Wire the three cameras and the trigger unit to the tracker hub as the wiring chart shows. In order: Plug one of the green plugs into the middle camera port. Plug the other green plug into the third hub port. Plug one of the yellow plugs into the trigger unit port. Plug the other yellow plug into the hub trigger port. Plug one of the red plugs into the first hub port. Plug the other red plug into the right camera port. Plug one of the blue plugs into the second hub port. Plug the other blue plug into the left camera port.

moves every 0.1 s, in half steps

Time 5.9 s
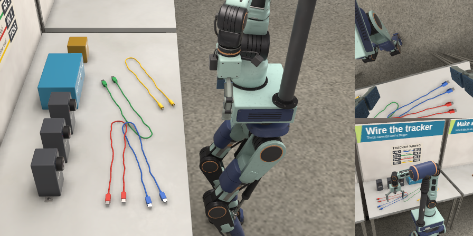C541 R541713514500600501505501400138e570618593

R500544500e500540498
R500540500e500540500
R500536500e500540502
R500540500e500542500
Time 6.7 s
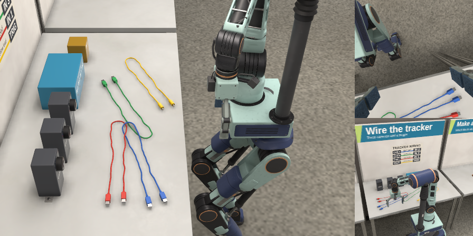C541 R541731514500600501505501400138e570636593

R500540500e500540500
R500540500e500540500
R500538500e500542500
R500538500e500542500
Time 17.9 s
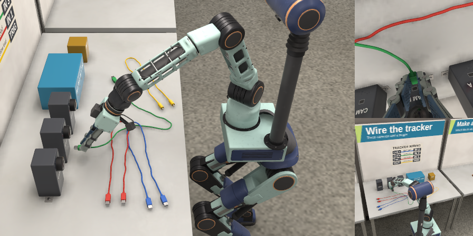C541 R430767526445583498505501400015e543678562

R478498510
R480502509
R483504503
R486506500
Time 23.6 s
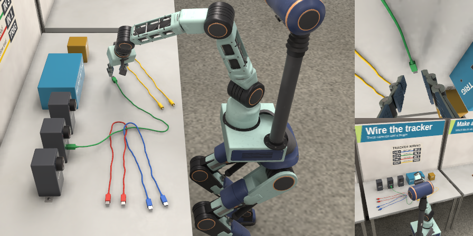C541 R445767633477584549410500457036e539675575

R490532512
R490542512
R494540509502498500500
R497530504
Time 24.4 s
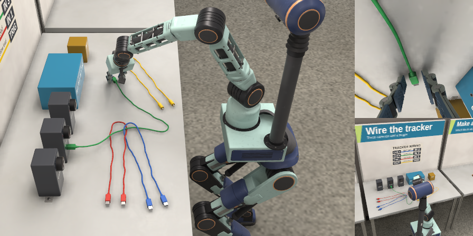C541 R443778636477584549410501457036e532679573

hold
hold
R500500500500500500464
hold
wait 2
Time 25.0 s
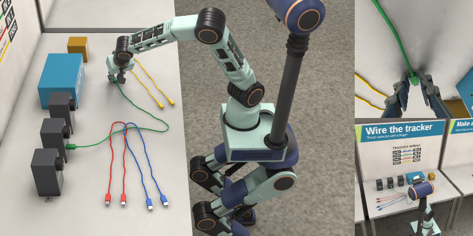C541 R443778636477584549410500457016e532679573

hold
hold
hold
hold
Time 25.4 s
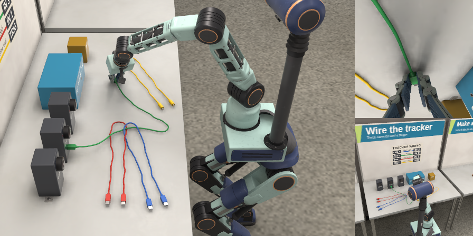C541 R443778636477584549410500457015e532679573

R500480500500498500500
R500460498500494500500
R499448496500474500500
R495444493500452500500
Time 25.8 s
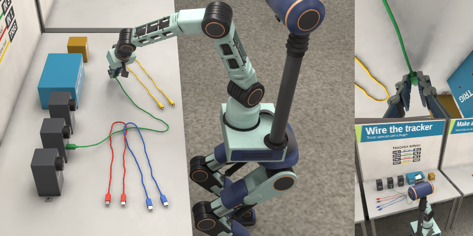C541 R443771635472584547414501448015e538676576

R498444489500442500500
R496450479500440500500
R490470466500440500500
R483488456500438500500
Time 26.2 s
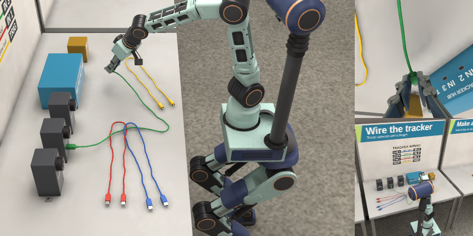C541 R441761630455584530446501416015e552670588

R474508463500440500500
R468520476500442500500
R464524487500448502500
R467522494498454502500
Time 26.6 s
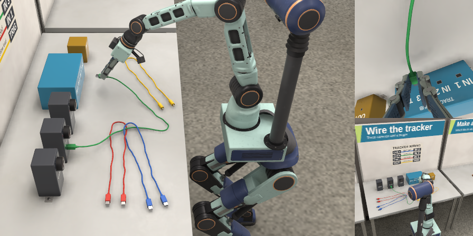C541 R434764624446584506489500401015e549670593

R474518497498464500500
R482514499500476502500
R488512498500486502500
R490508500
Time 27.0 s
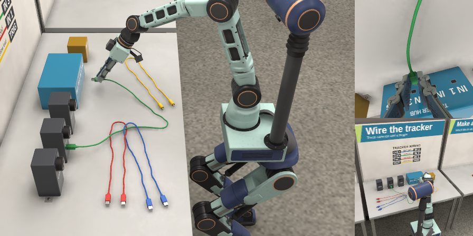C541 R430767624445583496506499400015e543672596

R492506501
R496504501
hold
R498502502
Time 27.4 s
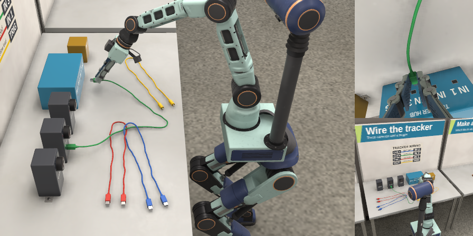C541 R429768624445583496506499400015e541673596

hold
hold
R491498503
R482496507502500500500
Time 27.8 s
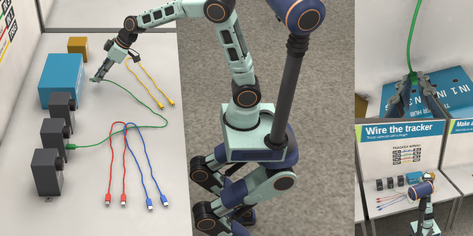C541 R428768624445583496506499400015e541673596

R476496512
R476494512
R478498510
R481504507
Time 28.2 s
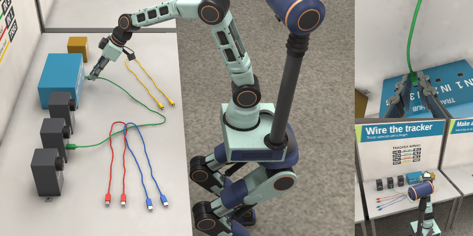C541 R423767627445583497506500400015e536675597

R483506503
R486504500
R488504500
R488504500
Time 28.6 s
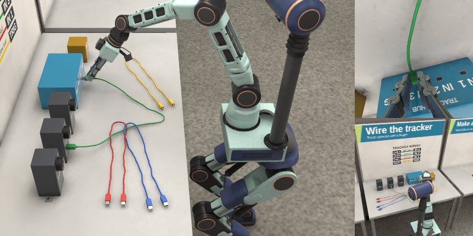C541 R420768627445583497506500400015e533676597

R486502500
R486498498
R488500498
hold
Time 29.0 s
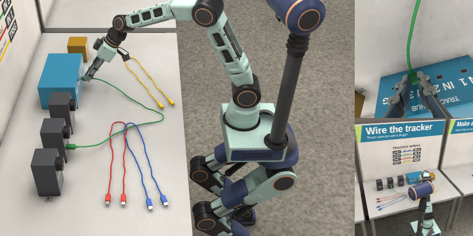C541 R418769627445584497505500400015e531677597

hold
R490500498
R482500499
R476500498
R472500497
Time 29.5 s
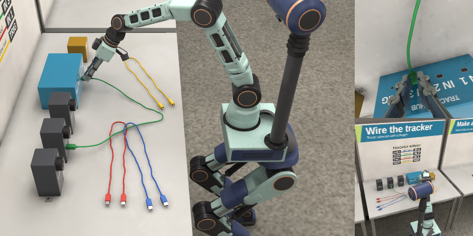C541 R416768627446584497506500400015e529678597

R478500498
hold
hold
R492500499
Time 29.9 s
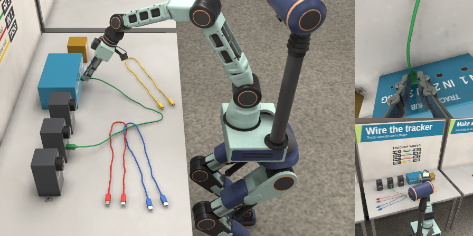C541 R416768627447585497506500400015e529679597

R502500498
R504500499
hold
R502500498500500500500
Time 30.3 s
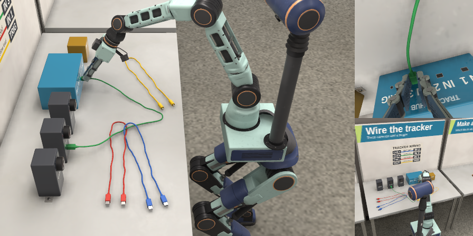C541 R416769627445583497505500400015e530678597

hold
R502500498500500500521
hold
R498498500
